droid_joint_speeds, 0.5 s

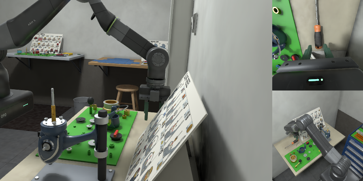R joints -10 63 59 0 58 -83, 704 45 64, 0 1 -100, 100 5 0, 41. Torso joints 471. Base. Camera 747 -768 373, -13 96 -25, 99 15 5

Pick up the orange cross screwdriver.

[-0.01, 0.07, -0.02, -0.02, -0.07, 0.06, 0.63, 0.000, 0.000, 0.000, 0.000]
